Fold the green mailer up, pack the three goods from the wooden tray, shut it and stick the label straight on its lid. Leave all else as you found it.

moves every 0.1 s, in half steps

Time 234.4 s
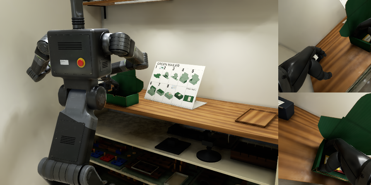C515 R446624723488598517572497569057t515511625i523583625m506583626r490540566l479540559e503558662 L399598755513599500421510439063t515492625i524414626m506414625r490459566l479461560e331575680

B504516500
B504515500
Rt501499499 B504514500
B503513500
B503512500
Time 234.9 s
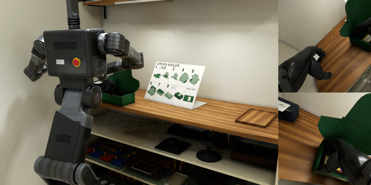C515 R440624728488598517572497569057t515511624i523583626m506583626r490540566l479540559e496558667 L392598759513599500421510439063t515492625i524414626m506414625r490459566l479461560e324575685

B502510500
Rt500500501 B502508500
B502506500
B501504500
Ri500500499
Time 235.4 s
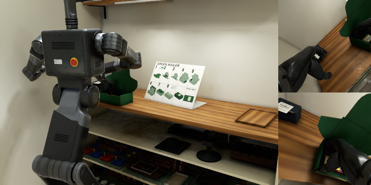C515 R437624730488598517572497569057t515510625i523582626m506583626r490540566l479540559e493558669 L389598761513599500421510439063t515492625i524414626m506414625r490459566l479461560e321575688

Rt500501500
hold
hold
hold
R527492481492492496500t500503500i500496501m500495500 L530504494500498500500t500498500i500503500m500504500
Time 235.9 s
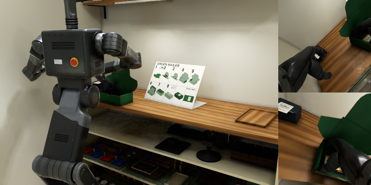C515 R437624729488598516572497570056t515511625i523582625m506582626r490540566l479540559e493558669 L390598761513599500422510439062t515492625i524414626m506414625r490459566l479461560e321575688

R552488461484486493500t500504500i500495501 L560512491498496502500t500496500i500504500m500505500
R569486450480486493500t500504500m500494500e569472480 L579518488496496502500i500504500m500505500
R571488446478490497500t500504500i500495500m500494500e565472478 L580520490496496502500t500496500i500505500m500505500
R569488446476494497500t500504500i500494500m500494500e565474474 L576520492498496502500t500496500i500505500m500505500
R567490446476496499500t500504500i500494500m500494500e560480471 L574520494498496502500i500505500m500505500
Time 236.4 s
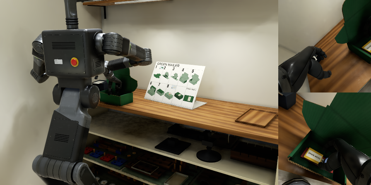C515 R452621718491600499565506575043t515517625i523575626m506574626r490540566l479540559e508552664 L407603760511599498423507436050t515487625i524421626m506422625r490459566l479461560e332579691

R558500455482496501500t500505500i500494500m500494500e552488469 L572518502496496502500t500496500i500505500m500505500
R548510463488498503500t500505500i500494500m500494500e543492472 L575516512496496504500t500496500i500505500m500505500
R529518478492500502500t500505500i500494500m500494500e523504481 L575512518494498504500t500496500i500506500m500505500
R513522489494500502500t500505500i500494500m500494500e507510490 L575512520494498504500t500495500i500506500m500505500
R502522496t500506500i500493500m500494500 L575510518492500502500t500495500i500506500m500505500
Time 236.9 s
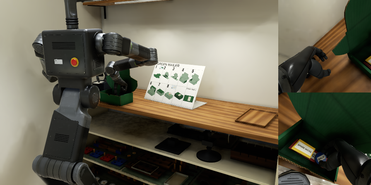C515 R462625710490599488564516575025t515524625i523565626m506563626r490540566l479540559e517551658 L427608763508599493425501434035t515480625i524430626m506430625r490459566l479461560e349580698

R500520498t500506500i500493500m500494500 L575506514488504503500t500495500i500506500m500505500
R500518498t500506499i500493499m500494499 L577498508484508501500t500494500i500506500m500505500
R500522494t500506500i501495500m500494500 L572494502484510501500t500494500i500506500m500505500
R500522492t500505500i501497501m500496501 L546494499490506501500t500494500i500506500m500505500
Rt500504500m500497501 L518496499496502500500t500494500i500506500m500505500
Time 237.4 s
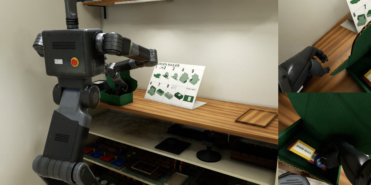C515 R463627711490599490564514575003t515533625i523550624m506552624r490540566l479540559e517553658 L443608765506598481421493439018t515472625i524439626m506438625r490459566l479461560e368574704

Rt500506500i501500502m500498501 Lt500494500i500506500m500505500
Rt500506500 Lt500494500i500506500m500505500
Rt500506500 Lt500494500i500507500m500505500
Rt500507499 L500498498t500494500m500505500
Rt500507498i501502501m500499500 Lt499494499i500504499m500505500
